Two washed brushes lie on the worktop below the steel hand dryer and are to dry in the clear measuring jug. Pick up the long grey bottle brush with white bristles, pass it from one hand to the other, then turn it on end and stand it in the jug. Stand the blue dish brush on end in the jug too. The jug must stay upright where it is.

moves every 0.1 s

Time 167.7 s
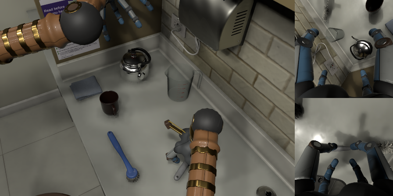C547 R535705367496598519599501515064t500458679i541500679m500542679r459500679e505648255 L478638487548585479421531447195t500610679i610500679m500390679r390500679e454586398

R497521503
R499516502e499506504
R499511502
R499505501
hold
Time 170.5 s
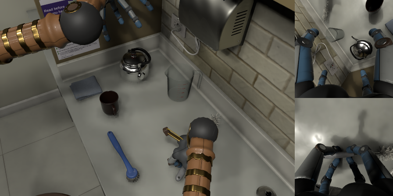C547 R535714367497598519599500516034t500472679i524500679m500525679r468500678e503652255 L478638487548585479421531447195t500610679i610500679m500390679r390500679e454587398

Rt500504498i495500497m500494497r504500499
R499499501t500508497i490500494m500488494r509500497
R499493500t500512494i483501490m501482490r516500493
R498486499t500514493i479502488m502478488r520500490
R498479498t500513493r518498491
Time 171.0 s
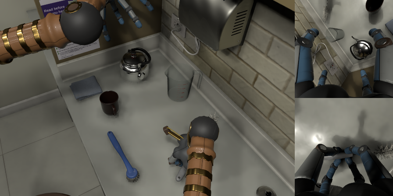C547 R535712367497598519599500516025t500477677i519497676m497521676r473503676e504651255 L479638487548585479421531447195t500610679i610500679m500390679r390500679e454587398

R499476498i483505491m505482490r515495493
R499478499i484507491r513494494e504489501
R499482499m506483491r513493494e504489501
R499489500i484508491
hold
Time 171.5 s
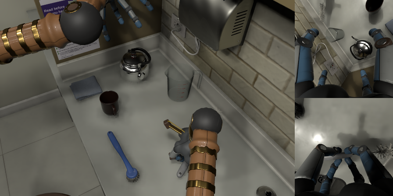C547 R535702366497598519599500516024t500477677i518496676m497520676r474503675e505646254 L478638487548585479421531447195t500610679i610500679m500390679r390500679e454586398

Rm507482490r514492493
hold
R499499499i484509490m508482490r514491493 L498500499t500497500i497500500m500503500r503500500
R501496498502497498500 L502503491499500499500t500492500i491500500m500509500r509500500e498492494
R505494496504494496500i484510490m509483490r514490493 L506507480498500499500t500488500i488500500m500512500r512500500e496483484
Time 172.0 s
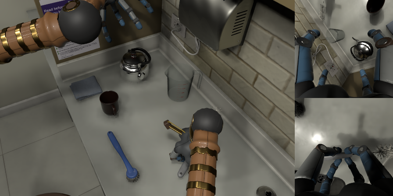C547 R536702366498598521598498519024t500477677i518497676m497520676r474503675e505646253 L480640484549584477422531446188t500604679i604500679m500396679r396500679e454585397

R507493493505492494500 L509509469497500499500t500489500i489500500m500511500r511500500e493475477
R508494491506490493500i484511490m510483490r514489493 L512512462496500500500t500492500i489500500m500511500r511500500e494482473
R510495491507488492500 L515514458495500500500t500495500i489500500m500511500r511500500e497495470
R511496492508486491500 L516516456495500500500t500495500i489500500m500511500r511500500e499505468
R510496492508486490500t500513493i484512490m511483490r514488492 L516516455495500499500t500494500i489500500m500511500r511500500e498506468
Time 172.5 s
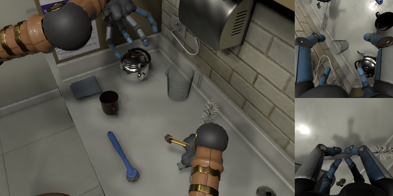C547 R542699362506594533590481539024t500477677i518497676m497520676r474502675e500648243 L488647461549582471422527444159t500592679i587500679m500413679r413500679e451578381

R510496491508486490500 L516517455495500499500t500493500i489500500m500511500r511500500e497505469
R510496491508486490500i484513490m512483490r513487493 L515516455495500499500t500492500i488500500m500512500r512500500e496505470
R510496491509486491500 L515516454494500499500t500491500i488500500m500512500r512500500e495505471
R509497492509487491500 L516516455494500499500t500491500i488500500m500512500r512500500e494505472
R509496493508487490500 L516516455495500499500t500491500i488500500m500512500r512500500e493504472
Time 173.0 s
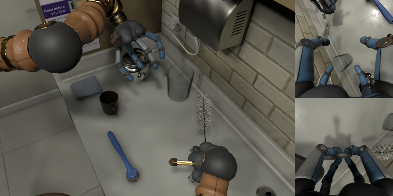C547 R548698357511586550572458555024t500477677i519497676m497520676r474502675e492654233 L498656436551578463423523441129t500579679i569500679m500431679r431500679e448580363

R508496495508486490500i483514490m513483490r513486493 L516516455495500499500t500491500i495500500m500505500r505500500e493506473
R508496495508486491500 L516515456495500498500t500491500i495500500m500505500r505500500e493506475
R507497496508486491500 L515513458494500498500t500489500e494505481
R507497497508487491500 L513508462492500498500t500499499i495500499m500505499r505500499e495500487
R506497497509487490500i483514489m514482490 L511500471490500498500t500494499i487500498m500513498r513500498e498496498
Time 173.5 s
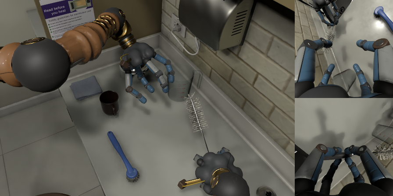C547 R553696356510575565547439564024t500477677i519497677m497520676r474502675e486660228 L507663413553571454423517438110t500568679i562500679m500438679r438500679e444581350

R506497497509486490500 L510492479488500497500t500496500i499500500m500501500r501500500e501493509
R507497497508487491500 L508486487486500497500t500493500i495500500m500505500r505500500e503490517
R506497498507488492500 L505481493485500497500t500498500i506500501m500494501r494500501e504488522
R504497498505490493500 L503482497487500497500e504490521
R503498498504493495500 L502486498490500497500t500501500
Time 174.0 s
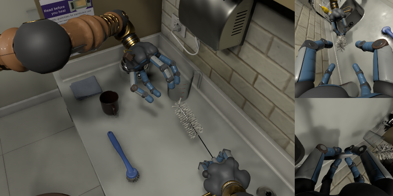C547 R557694355505565576522426563024t500477677i519497677m497520677r474502675e482667227 L512655406557555439424506435104t500562678i561500679m500439679r439500679e444574357

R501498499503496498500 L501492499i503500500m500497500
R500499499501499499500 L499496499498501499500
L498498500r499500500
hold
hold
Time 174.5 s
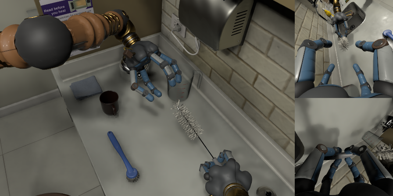C547 R557694354504564577520424562024t500477677i519497677m497520677r474502675e481668228 L512653406557553437424505435106t500563679i563500679m500437679r438500679e445574359

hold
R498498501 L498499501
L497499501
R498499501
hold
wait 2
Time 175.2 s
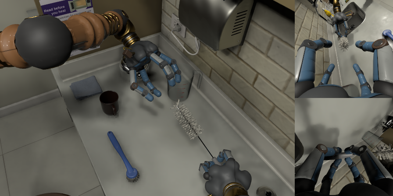C547 R557694354504564577520424562024t500477677i519497677m497520677r474502675e481668228 L512653406557553437424505435106t500563679i563500679m500437679r438500679e445574359

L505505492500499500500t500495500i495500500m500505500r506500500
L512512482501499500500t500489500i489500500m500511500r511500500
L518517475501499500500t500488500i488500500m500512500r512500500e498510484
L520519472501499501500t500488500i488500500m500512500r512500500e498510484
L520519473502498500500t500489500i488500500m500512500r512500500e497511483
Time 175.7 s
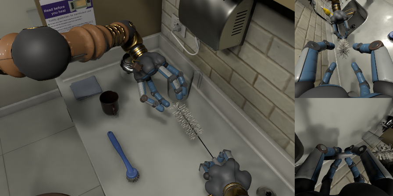C547 R557694354504564577520424562024t500477677i519497677m497520677r474502675e481668228 L519660396557554438424505435082t500550679i551500679m500449679r449500679e444577353

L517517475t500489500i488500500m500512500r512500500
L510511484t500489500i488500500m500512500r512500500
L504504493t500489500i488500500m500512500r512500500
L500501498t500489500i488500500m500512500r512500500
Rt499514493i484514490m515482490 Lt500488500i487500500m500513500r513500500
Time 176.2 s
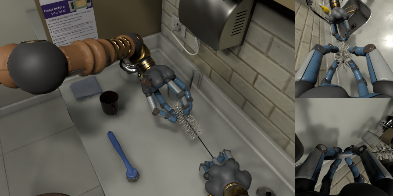C547 R557695354504564577520424562024t500477677i519497677m497520677r474502675e481668228 L525666389558555440425506434051t500534679i536500680m500464680r465500680e443580348

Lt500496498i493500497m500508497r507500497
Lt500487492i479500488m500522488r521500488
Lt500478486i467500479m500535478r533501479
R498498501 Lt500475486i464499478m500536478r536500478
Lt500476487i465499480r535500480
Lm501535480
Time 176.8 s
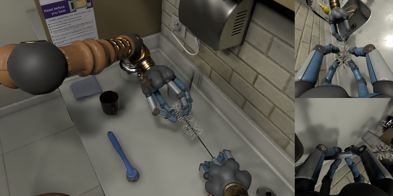C547 R557694354504564577520424562024t500477677i519497677m497520677r474502676e481668228 L525666389558555440425506434047t500533678i534501678m500466679r467500679e443580348

hold
L499499500
hold
hold
L499499500
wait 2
Rt500507496i492504496m504491495r507496497
Rt500499500i499500500m500499500r501500500
Ri501500500m500501500r499500500
Rt500499500i502501500m501502500r498499500 L499499500500500500500
Rt500499500i503502500m502502500
Rt500498500i503501500m502503500r498499500
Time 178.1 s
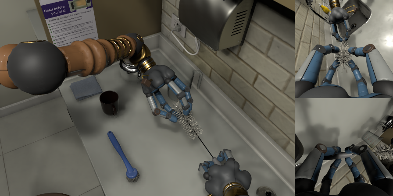C547 R557694354504564577520424562029t500474678i521497677m497523677r471503676e481668228 L526666389558555440425506434047t500533678i534501679m500466679r467500679e443580348

Rt500490500i515502501m503514501r489498501 Li466498481r534501480
Rt500482500i520502501m503521501r479498502
Rt500485501i517503501m502517501r483498502
Rt500493501i510502501m501509501r491499502
Ri504501501r500499501
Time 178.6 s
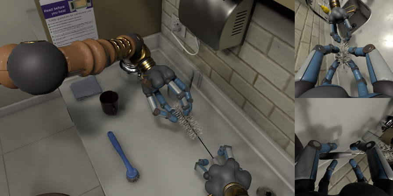C547 R557694354504564577520424562065t500457679i540500678m500541678r453500679e481668228 L526666389558555440425506434047t500533678i534501679m500466679r467500679e443580348

Rr504500501
Rr505500500
hold
R499498500
R498498499
R498497498
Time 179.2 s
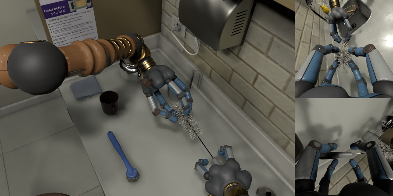C547 R557694354504564577520424562064t500458679i541500679m500542679r458500679e481668228 L526666389558555440425506434047t500533678i534501679m500466679r467500679e443580348

R498495495
R498490490 L498498501
R498484483 L497498502i466497481m502535480r534502480
R497481479 L496496508500499500500
R497481479e497489488 L494492516501499500500
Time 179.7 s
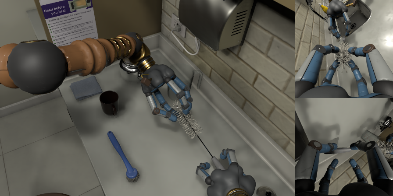C547 R557688347505564577520424562064t500458679i541500679m500542679r458500679e479666223 L525665390558555440426506433047t500533678i534500679m500466679r467500679e443580348

R497485484 L491487526501499501500
R497490490 L488484536501499501500e507494521
R498495495 L486482543502499501500e508494526
R498498498 L485479547502499501500e508494528
R498499499 L485478548502498502500e507494529
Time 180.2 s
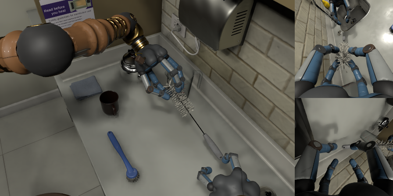C547 R556684342504564577520424562064t500458679i541500679m500542679r458500679e477663220 L519657410558559443427506432047t500533678i534500679m500466679r467500679e446576359

R498498499 L485478548502498502500e507495530
R498498499 L484478547502499502500e507496531
R498499499 L484479547502499501500e506496533
L485477547502498501500e505496533
R498499499500499500500 L485475546502498502500e503494531
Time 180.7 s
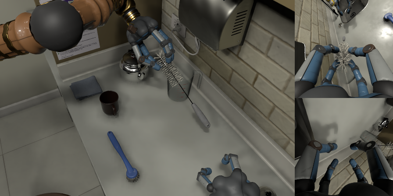C547 R556684341504564577520424562064t500458679i541500679m500542679r458500679e477664219 L511646436558563448429507430047t500533678i534500679m500466679r467500679e448572375

R497498499 L485471544503498502500e501492529
R497499499 L486469542503497502500e499491526
R498499499 L488466539503497503500e498490525
R498499499 L488464538504497503500e497489524
R498499499 L488466539504497503500e497491525
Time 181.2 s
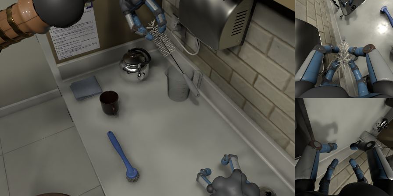C547 R555684340504564577520424562064t500458679i541500679m500542679r458500679e476664219 L505628459556569455432507427047t500533678i534500679m500466679r467500679e447566389

R498499499 L487473540503497502500e497495528
R498499499 L487482541503497501500e498499532
L486491542502498501500e500504534
R498498500 L488498538501499501500e500506533
R498499500 L489503532501499500500i466496480r534503480
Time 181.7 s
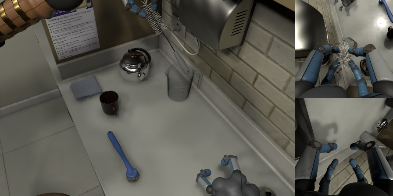C547 R555684340504564577520424562064t500458679i541500679m500542679r458500679e476664218 L499620479555573460435508425047t500533678i534500679m500466679r467500679e446565406

L492503521501499500500
L495501508
hold
hold
hold
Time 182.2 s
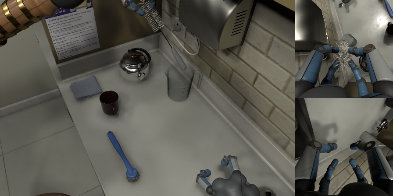C547 R555684339504564577520424562064t500458679i541500679m500542679r458500679e476664218 L497621486555574461435508424047t500533678i534500678m499466679r467500679e446567410

L504508499501500501500
L509517495503500503500
L513525490504500505500e509516487
L515530489504500506500e509518486
L515532488504500506500e510522486
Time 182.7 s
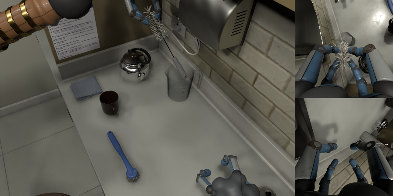C547 R555684340504564577520424562064t500458679i541500679m500542679r458500679e476664218 L503632482549580465435508425047t500533678i534500678m499466679r467500679e449573404

L514531489505499506500m503535480e510523487
L511528491504499504500e508520488
L508525493503500503500e506518492
L505521496e505516497
L502518498501500501500e504513499
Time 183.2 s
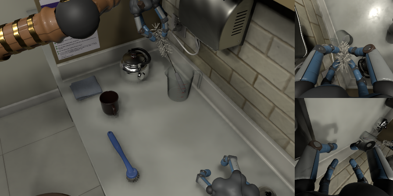C547 R555684340504564577520424562064t500458679i541500679m500542679r458500679e476664218 L509648478543585470434507425047t500533678i534500678m500466679r467500679e453582398

L500513499e503510500
R498499500 L499510499e502507501
hold
hold
L498499500
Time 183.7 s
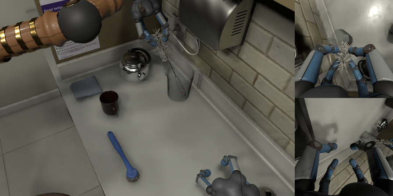C547 R555684339504564577520424562064t500458679i541500679m500542679r458500679e476664218 L509652477542586471434507425047t500533678i534500678m500466679r467500679e453584397

hold
R497498501t500497500i504500500m500503500r497500500 L499499501500500500500t500482491i473496486m503527485r527502486
R488497504497500501500t500492500i509500500m500509500r491500500 Lt500494497i490499496m501510496r510501496
R478496507494500502500t500492500i509500500 Lt500501500i501500500m500499500r499500500
R468494510492500503500t500494500 L497499500t500501500i501500500r499500500
R460493513490500503500 Lt500501500i501500500m500499500r499500500
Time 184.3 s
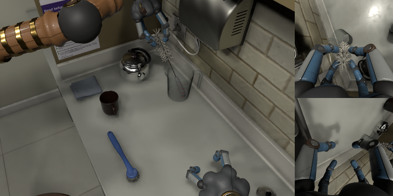C547 R546683342502570572522430568081t500450679i550500679m500550679r450500679e477660217 L509652478542586471434507425052t500535679i536501679m499464679r465500679e453584397

R455493515489499504500e513477499 Lt500502500i501500500m500499500r498500500
R451493515488499504500e516473501 Lt500506500i505500500m500495500r494500500
R450492514487499505500e519472505 L499499501t500512499i512499499m500488499r487500499
R450493513487499505500e521473510 L498498501t500516500i515499500m501485500r484500500
R450494511487499505500e522473514 L497497501
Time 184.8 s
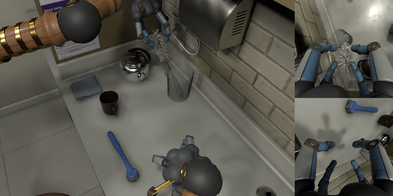C547 R521680349496584554526448582082t500449679i551500679m500551679r449500679e484647217 L509652478542586471434507425073t500546678i546500679m500454679r454500679e453584397

R449495509487499505500e522473516 L497496502i507500500
R449496508487499505500e523474520 L494490503m500497500
R450499507487499506500e523476523 L490484506
R456506506487499506500 L486475509
R464514506488499505500 L484469511
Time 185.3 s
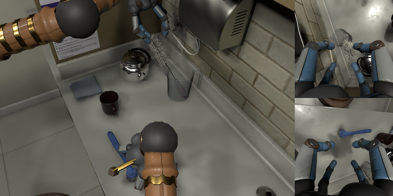C547 R495681351488594532529472591082t500449679i551500679m500551679r449500679e495633227 L506645480542586471434507425086t500553679i553500679m500447679r447500679e452581399

R474522507491499504500 L483466512e494484512
R482527506493499503500 L483467511e493483513
R489527504495500502500 L485472509
R494524504497500501500 L488479507
R498514503 L493488504
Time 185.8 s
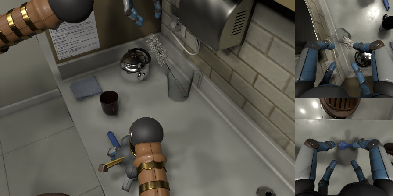C547 R486695354484596521530485594082t500449679i551500679m500551679r449500679e500637236 L498629485542586471434507425086t500553679i553500679m500447679r447500679e449573403

R498504501499500500500
hold
hold
hold
hold
R498507501t500501500i499500500m500499500r502500500
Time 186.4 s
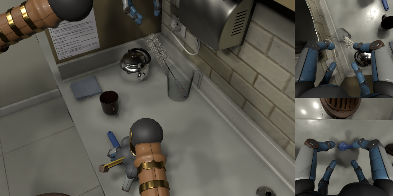C547 R486696354484597520530486594082t500449679i551500679m500551679r449500679e500637236 L498629486542586471434507425086t500553679i553500679m500447679r447500679e449572404

R497515502t500505499i492500498m500492498r508500498
R495522503501500499500t500502500i498500500m500498500r502500500
R495525503t500504499i494500499m500494499r506500499e496515500
R495525502t500509498i488500497m500488497r512500497e497512501
R496521502t500500501i501500501m500501501r499500501
